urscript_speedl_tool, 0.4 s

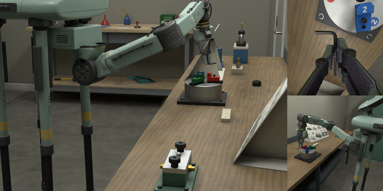R 280 331 2055, 15 99 6, -98 15 -14, 6. Base. Camera 492, 0 23 97, 100 1 0

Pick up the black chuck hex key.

speedl(in_tool([0.215, 0.041, -0.004, -0.12, 0.03, -0.23]), a=5)
rq_move(240)
set_base([0.000, 0.000, 0.000])
